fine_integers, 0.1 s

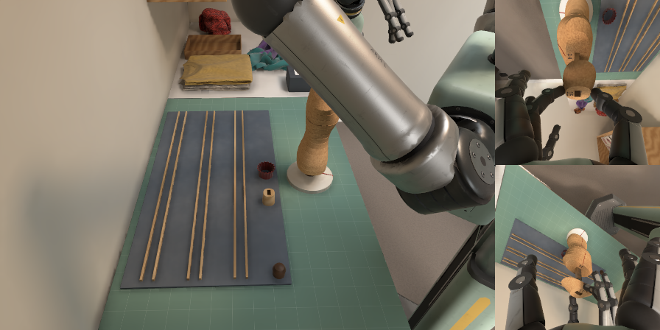R 368 -199 1255, -2 0 -100, -98 22 2, 126, tips 0 -76 145, 23 102 130, 0 74 147, -23 102 129. L 401 -63 1220, 28 -36 -89, 84 54 5, 38, tips 0 30 145, 23 -77 145, 0 -26 146, -23 -77 145. Base. Camera 85 694 1575, 45 -59 -67, -80 -60 0
36815,-19876,125475,19564,-24449,-179,12610,0,-7559,14509,2303,10179,12996,0,7402,14685,-2303,10241,12928,40101,-6300,122047,13096,23585,-2543,3807,0,2952,14472,2303,-7728,14496,0,-2624,14639,-2303,-7687,14512,0,0,0

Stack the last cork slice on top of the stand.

36845,-19874,125467,19584,-24442,-170,12610,0,-7544,14517,2303,10358,12816,0,7449,14693,-2303,10220,12991,40082,-6370,120876,13085,23628,-2654,2303,0,2181,14269,2303,-7802,14504,0,-1396,14324,-2303,-7698,14503,-8,-7,-2
